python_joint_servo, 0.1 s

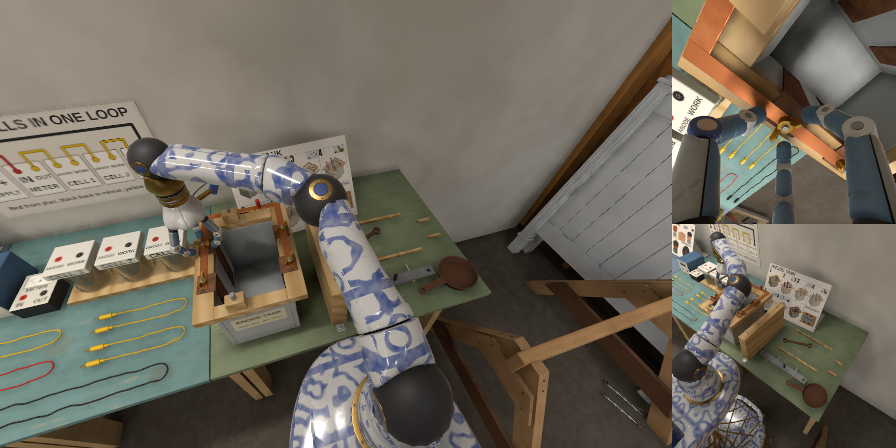R joints -2 68 86 65 -68 96 -124, 527 331 227, 0 0 -100, -98 -20 0, 44, tips 0 -30 146, 26 15 146, -26 15 147. Torso joints 531. Base. Camera 16 128 774, 64 -19 -74, -29 -96 0
arm.servo_j([-0.041, 1.190, 1.496, 1.127, -1.193, 1.673, -2.169])
arm.gripper.move(0.044)
arm.move_thumb(0.000, -0.030, 0.146)
arm.move_index(0.026, 0.015, 0.146)
arm.move_middle(-0.026, 0.015, 0.147)
torso.move(0.531)
base.move(0.000, 0.000, 0.000)

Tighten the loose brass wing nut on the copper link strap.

arm.servo_j([-0.035, 1.212, 1.541, 1.131, -1.230, 1.693, -2.639])
arm.move_thumb(0.000, -0.029, 0.146)
arm.move_index(0.026, 0.015, 0.147)
torso.move(0.530)
